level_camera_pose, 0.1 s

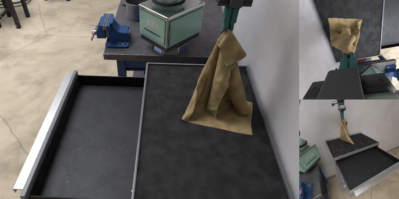R 239 407 764, 0 100 0, -100 0 6, 7. Camera 850, 0 68 73, 100 0 0
R560602441500600500400500506007

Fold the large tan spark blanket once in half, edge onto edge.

R557607448500600500400500506007
